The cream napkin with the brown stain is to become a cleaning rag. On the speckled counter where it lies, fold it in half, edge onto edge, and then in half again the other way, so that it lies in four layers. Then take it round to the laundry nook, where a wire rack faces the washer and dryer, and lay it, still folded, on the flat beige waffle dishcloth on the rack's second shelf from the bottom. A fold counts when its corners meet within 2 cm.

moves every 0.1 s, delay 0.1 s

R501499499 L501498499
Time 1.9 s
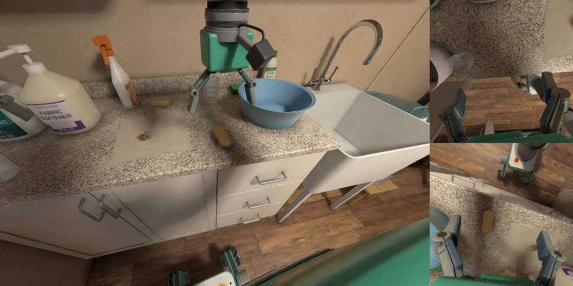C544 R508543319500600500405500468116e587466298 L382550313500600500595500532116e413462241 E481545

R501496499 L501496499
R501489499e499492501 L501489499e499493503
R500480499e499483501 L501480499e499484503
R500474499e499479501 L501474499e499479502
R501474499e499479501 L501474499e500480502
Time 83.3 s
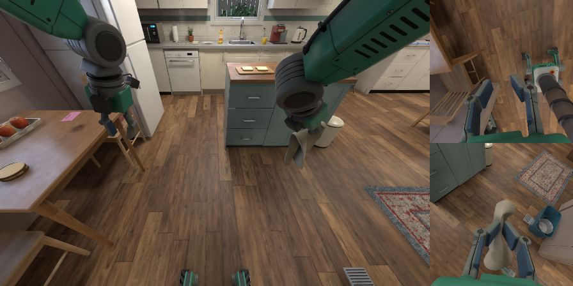C542 R573564333560572534549500413004e568461265 L438564330480598500598520499034e430460264 E500542

B521500500
B517499500
B513499499
B508500500
B504500500
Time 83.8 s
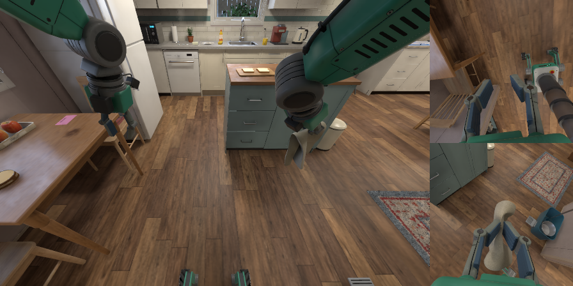C542 R573564333560572534549500413004e568461265 L438564330480598500598520499034e430460264 E500542

B503500497
B506500492
B512500486
B519500479
B525499472
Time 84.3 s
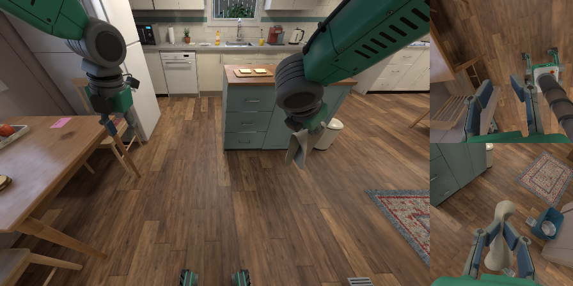C542 R573564334560572535549501413004e568461266 L438564330480598500598520499034e430460265 E500542

B530499466
B535499460
B540498455
B546498449
B550498443
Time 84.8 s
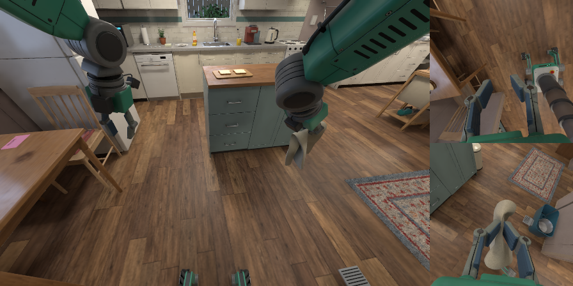C542 R573564334560572535550501413004e569461266 L438564330480598500598520499034e430460265 E500542

B554497438
B558496435
B562496431
B565496427
B567495424
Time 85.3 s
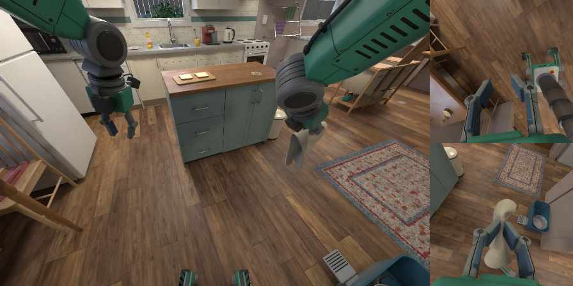C542 R573564334560572535550501413004e569461266 L439564330480598500598520499034e431460265 E500542

B569495422
B571495419
B572494418
B573494417
B573494417
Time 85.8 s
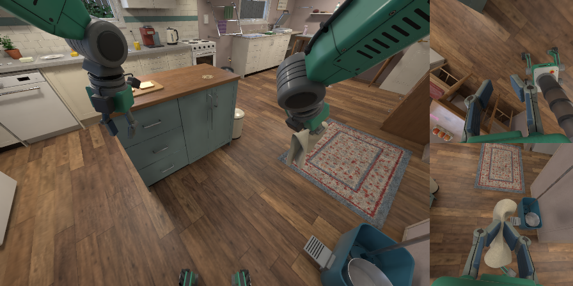C542 R574564334560572535550500413004e570461266 L439565330480598500598520499034e431460265 E500542

B574494416
B573494417
B571495419
B570495421
B569495422
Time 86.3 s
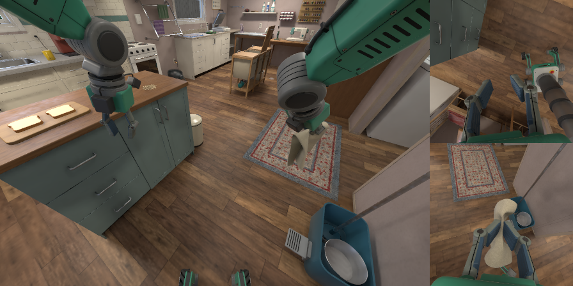C542 R574564333560572534550500413004e570461265 L439565330480598500598520499034e431460264 E500542

B566496425
B562496429
B560496432
B556496437
B552497441
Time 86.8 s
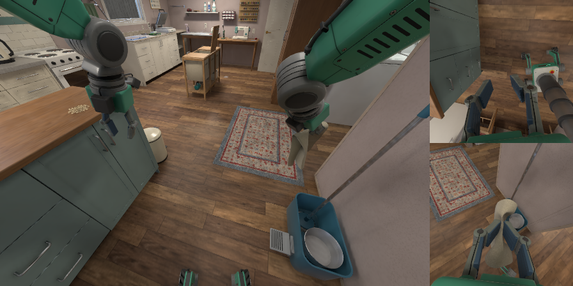C542 R573564333560572535550500413003e569461265 L439565330480598500598520499034e431460264 E500542

B547498446
B542498452
B538498457
B533499463
B527500469
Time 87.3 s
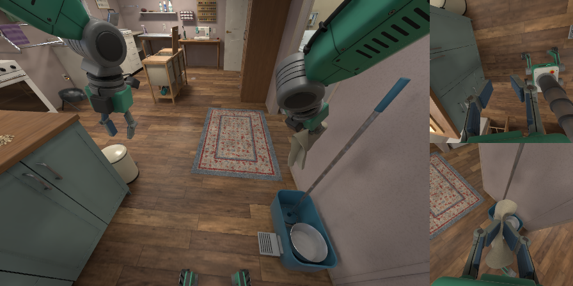C542 R573564333560572535550500413003e568461265 L438564330479598500598521499034e430460264 E500542

B522500475
B516500482
B510499489
B504499495
hold
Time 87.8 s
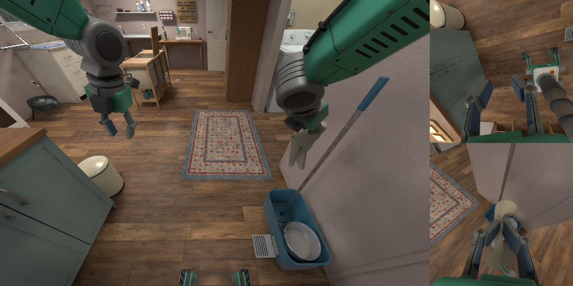C542 R573564333560572535550500413003e568461265 L438564330479598500598521499034e430460264 E500542

hold
hold
hold
hold
hold
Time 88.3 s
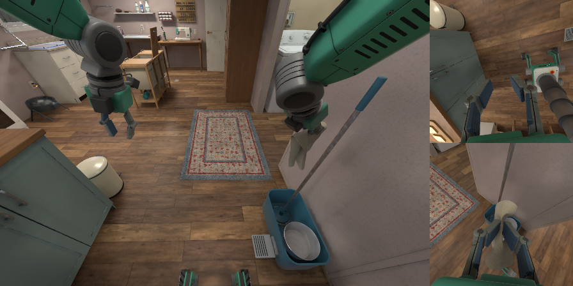C542 R573564334560572535550500413003e568461266 L438564330480598500598520499034e430460265 E500542

hold
hold
hold
hold
hold
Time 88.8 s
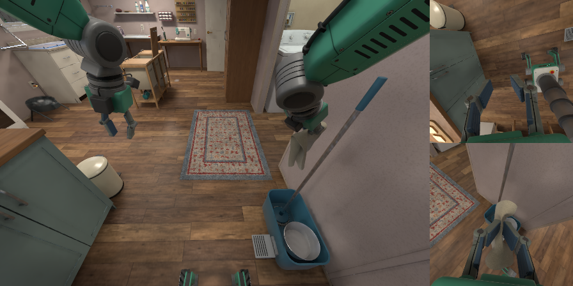C542 R573564334560572535550500413003e568461266 L438564330480598500598520499034e430460265 E500542

hold
hold
hold
hold
hold
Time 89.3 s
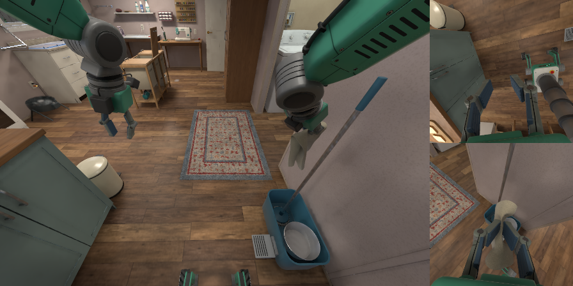C542 R573564334560572535550500413003e568461266 L438564330480598500598520499034e430460265 E500542

hold
hold
hold
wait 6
B501500500
B504500500
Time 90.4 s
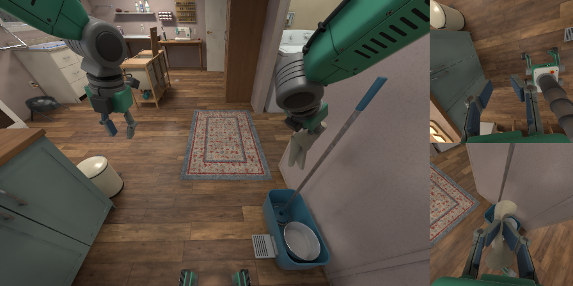C542 R573564334560572535550500413003e568461266 L438564330480598500598520499034e430460265 E500542

B507500500
B511500500
B516501500
B520501500
B523501500
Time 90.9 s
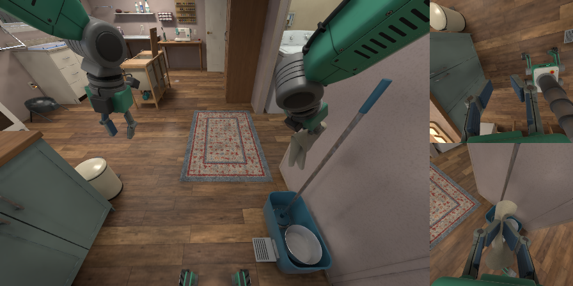C542 R573564334560572535550501413003e568461265 L438564330479598500598521499034e429460264 E500542

B527501500
B531501500
B535501500
B538501501
B542501501
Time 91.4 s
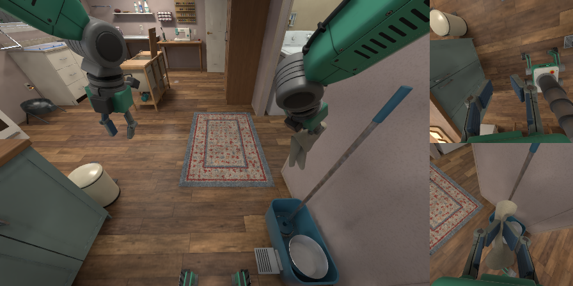C542 R573564334560572535550501413003e568461264 L438564330480598500598520499034e430460263 E500542

B545501500
B548502500
B551502500
B554502500
B557502501
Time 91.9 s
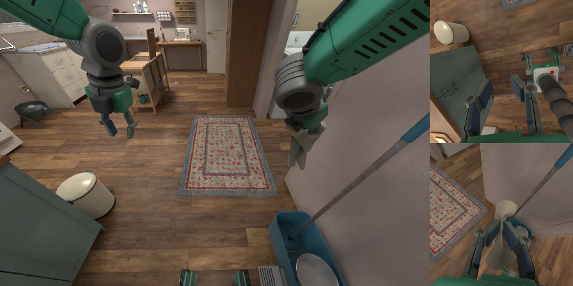C542 R573564334560572535550501413003e568461263 L438564330480598500598520499034e430460262 E500542

B560502501
B562502500
B564502500
B566502500
B568502501
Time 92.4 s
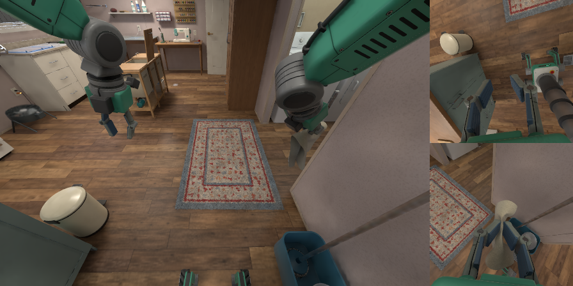C542 R573564334560572535550500413003e568461262 L438564330480598500598520499034e430460261 E500542

B570502501
B571502500
B573503500
B573503501
B575502501
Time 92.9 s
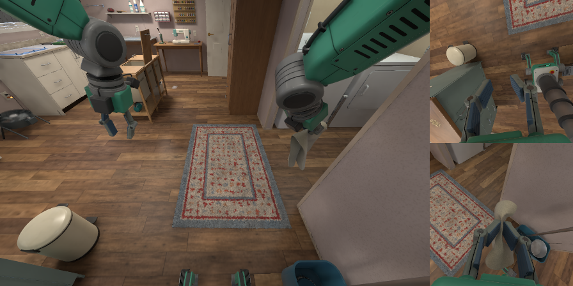C542 R573564334560572535550501413003e568461262 L438564330479598500598521499034e430460261 E500542

B575502500
B575503500
B576503500
B576502501
B576502501
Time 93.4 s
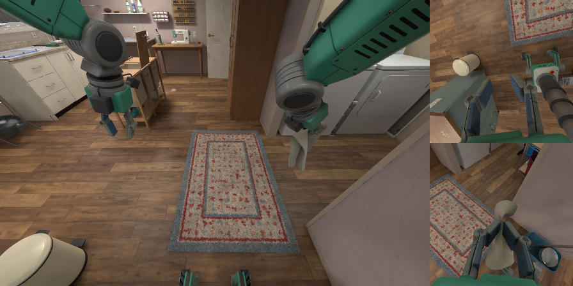C542 R573564334560572535550501413003e568461261 L438564330480598500598520499034e430460261 E500542

B575502500
B574503500
B573503501
B573502501
B575502500
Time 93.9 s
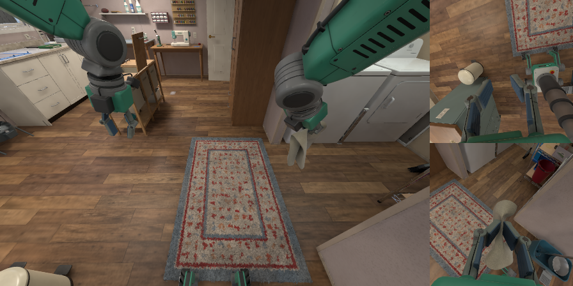C541 R573563335560572535549501413003e569462266 L438564332480598501598520500034e430461265 E500542

B570502500
B568502500
B567502500
B564503501
B561502501
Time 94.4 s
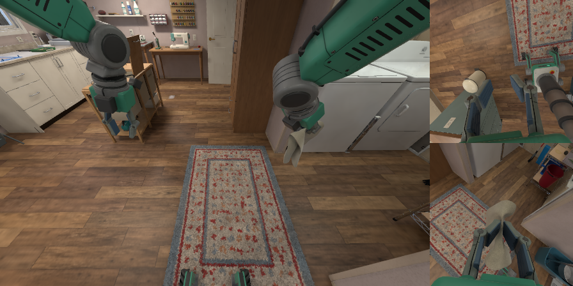C541 R573564337560572535550501413003e568463268 L438565333479598500598521499034e430462268 E500542

B559502500
B557502500
B555502500
B552501500
B549501501
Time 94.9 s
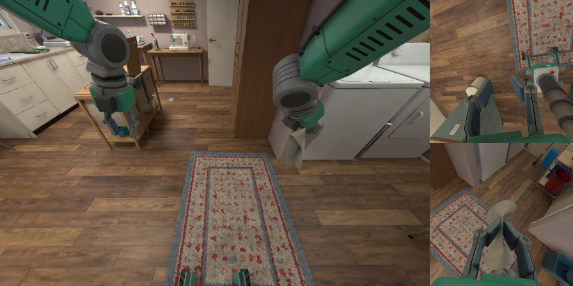C541 R573564337560572535550501413003e568463269 L438565333480598500598520499034e430462268 E500542

B545502501
B542502500
B539501500
B536501500
B532501500
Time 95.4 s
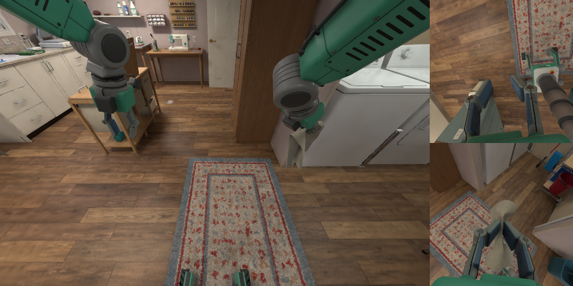C541 R573564337560572535550501413003e568463270 L438565333480598500598520499034e430462269 E500542

B527501500
B524501500
B523501500
B520500500
B514500501
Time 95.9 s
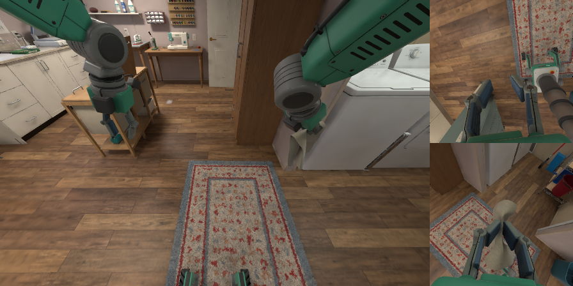C542 R573565334560572534550500413003e568463265 L438565331480598500598520499034e430461264 E500542

B508500500
hold
B500500499
B503500496
B509500491
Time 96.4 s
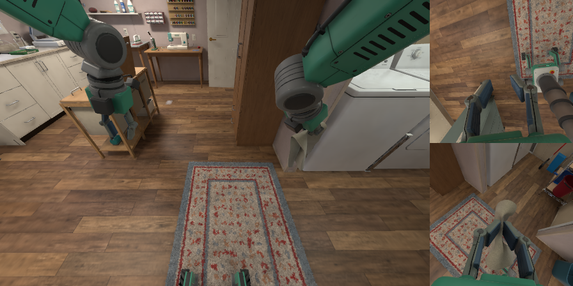C542 R573565333560572535550501413003e568462266 L438565330480598500598520499034e430461265 E500542

B514500486
B519500481
B525499476
B530499472
B534499468
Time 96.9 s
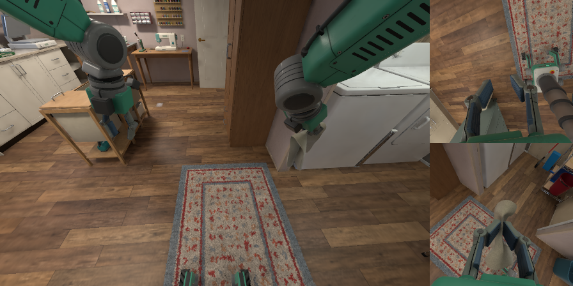C542 R573565334560572535550501413003e568463266 L438565330480598500598520499034e430461263 E500542

B539499463
B544499458
B548498455
B551497452
B554497448
